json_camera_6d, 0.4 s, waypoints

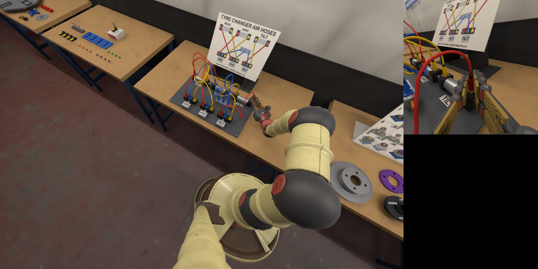R 366 -249 958, -17 -82 54, 98 -16 6, 12. Base. Camera 855, 0 -42 -91
{"arm": {"position": [0.366, -0.249, 0.958], "rotation": [-0.033, -0.544, -0.839, 0.985, -0.161, 0.065], "gripper": 0.012}, "base": [0.000, 0.000, 0.000]}

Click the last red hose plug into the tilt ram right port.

{"arm": {"position": [0.366, -0.245, 0.965], "rotation": [-0.033, -0.558, -0.829, 0.985, -0.157, 0.066], "gripper": 0.000}, "base": [0.000, 0.000, 0.000]}
